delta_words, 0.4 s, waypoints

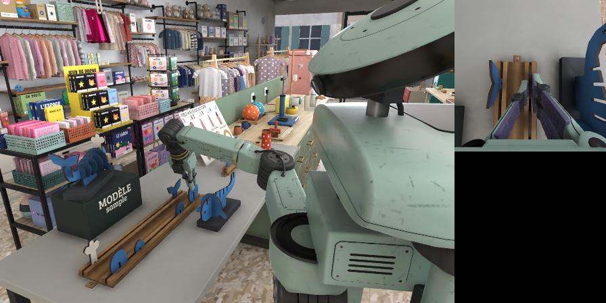R -140 486 1042, 16 91 38, 92 0 -39, 5. Base. Camera 586, 0 33 94, 100 1 0

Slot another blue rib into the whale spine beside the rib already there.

R right 7 up 51 near 7 ccw 5 close 5
